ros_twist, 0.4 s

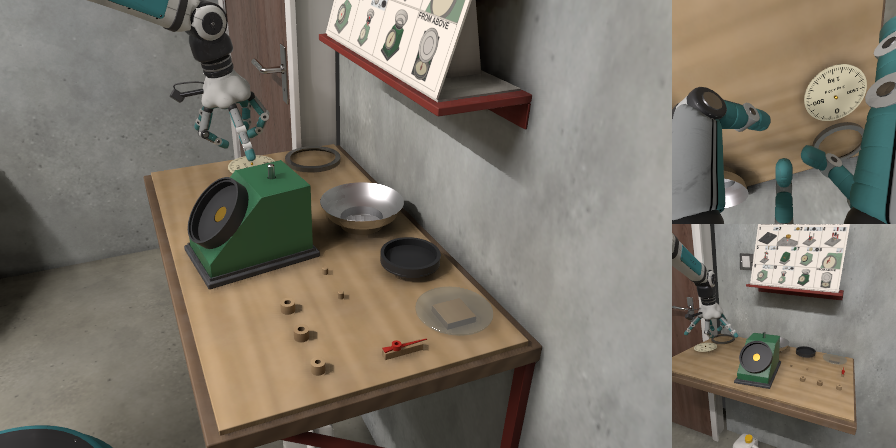R 674 24 131, 19 0 -98, 98 9 19, 41, tips 0 -35 136, 112 -37 129, 15 21 133, -15 20 133, -112 -36 129. Base. Camera 205 -1087 604, 46 73 -50, 84 -54 -1

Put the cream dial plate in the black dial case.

twist: {linear: {x: 0.117, y: 0.155, z: -0.118}, angular: {x: 0.02, y: 0.38, z: -0.19}}
gripper: {position: 0.024}
thumb: {thumb_x: 0.000, thumb_y: 0.020, thumb_z: 0.001}
index: {index_x: 0.000, index_y: 0.000, index_z: 0.000}
middle: {middle_x: -0.005, middle_y: -0.007, middle_z: 0.000}
ring: {ring_x: 0.004, ring_y: -0.006, ring_z: 0.000}
little: {little_x: 0.000, little_y: 0.000, little_z: 0.000}
cmd_vel: {linear: {x: 0.000, y: 0.000}, angular: {z: 0.000}}
